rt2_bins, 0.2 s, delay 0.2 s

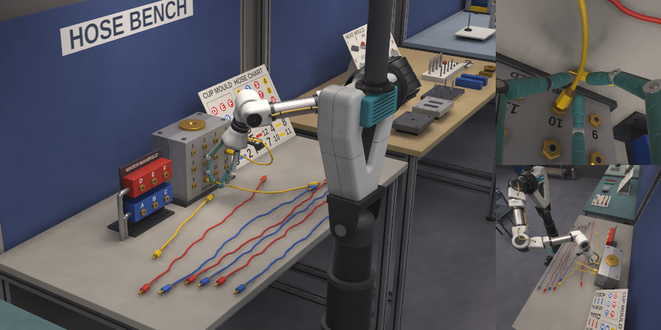R 644 -271 64, 32 13 -94, -4 99 13, 22, tips 0 -17 200, 15 8 199, -16 9 200. Base. Camera -831 1565 1159, 54 -74 -40, -80 -60 0

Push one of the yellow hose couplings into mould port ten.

0 128 128 128 128 128 128 223 128 128 128 128 128 128 128 128 128 128 128 128
